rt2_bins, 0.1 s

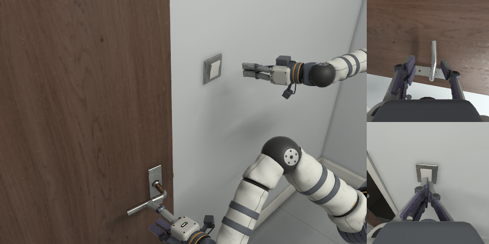R 523 70 1225, 96 20 -20, 20 -98 0, 0. L 426 562 1013, 98 -3 -19, 19 4 98, 60. Camera -100 990 1786, 58 -58 -57, -71 -70 0

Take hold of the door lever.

0 128 128 128 129 127 128 255 128 128 128 128 128 128 128
